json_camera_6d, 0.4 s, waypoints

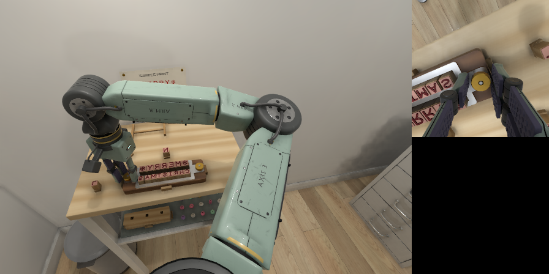R -221 106 518, -1 73 68, -97 -16 16, 30. Base. Camera 474, 0 -73 -68
{"arm": {"position": [-0.221, 0.106, 0.518], "rotation": [-0.223, 0.665, -0.713, -0.975, -0.157, 0.158], "gripper": 0.030}, "base": [0.000, 0.000, 0.000]}

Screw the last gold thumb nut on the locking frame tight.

{"arm": {"position": [-0.222, 0.106, 0.518], "rotation": [0.530, 0.579, -0.620, -0.848, 0.360, -0.389], "gripper": 0.030}, "base": [0.000, 0.000, 0.000]}
